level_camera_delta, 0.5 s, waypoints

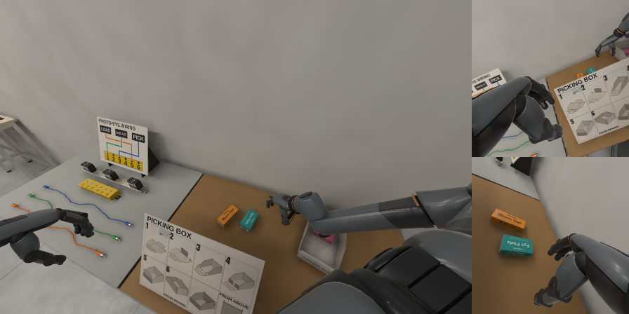R 180 634 377, 0 100 0, -43 0 90, 77, tips 16 0 124, 28 93 125, 6 93 125, -17 93 121. L -381 390 152, 24 97 -7, -26 0 -97, 43, tips 17 -17 123, 26 -76 125, 6 -76 124, -15 -77 121. Base. Camera 760, 0 64 77, 100 0 0

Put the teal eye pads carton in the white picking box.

R395532526500440500499t500500500i500500500m500500500r499500500 L499501500500500500499t500500500i500500500m500500500r500500500 B500500500
